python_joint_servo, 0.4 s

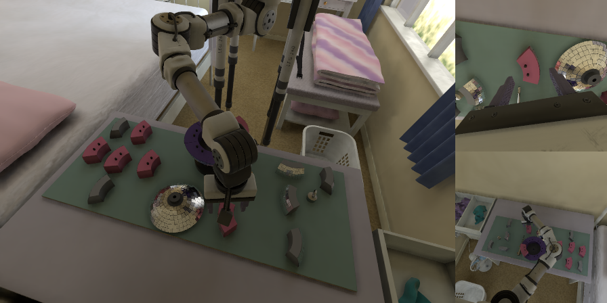R joints 33 94 -100 81 -85 81 27, 828 67 97, 0 0 -100, 34 -94 0, 72. Torso joints 636. Base. Camera 1069 97 604, -64 -12 -76, -26 96 7
arm.servo_j([0.584, 1.635, -1.740, 1.413, -1.476, 1.413, 0.465])
arm.gripper.move(0.072)
torso.move(0.636)
base.move(0.000, 0.000, 0.000)

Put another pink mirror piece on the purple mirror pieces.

arm.servo_j([0.575, 1.599, -1.771, 1.401, -1.506, 1.377, 0.475])
